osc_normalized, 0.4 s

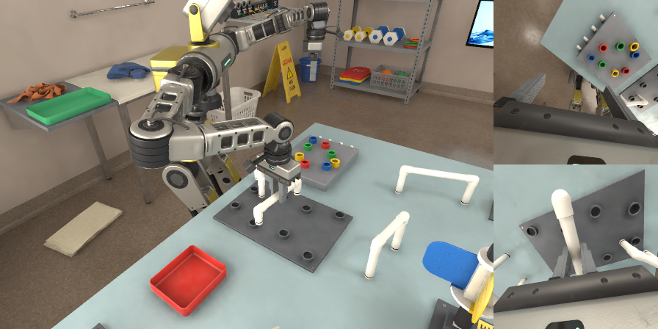R 328 -342 126, 2 2 -100, -82 57 -1, 19. L 388 210 287, 0 0 -100, 0 -100 0, 110. Base. Camera 409 -1029 690, -20 81 -55, 98 21 -4

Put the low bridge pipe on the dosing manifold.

[0.116, 0.502, 0.006, -0.007, 0.004, 0.054, 1.00, 0.000, 0.000, 0.000, 0.000, 0.000, 0.000, -1.00, 0.000, 0.000, 0.000]
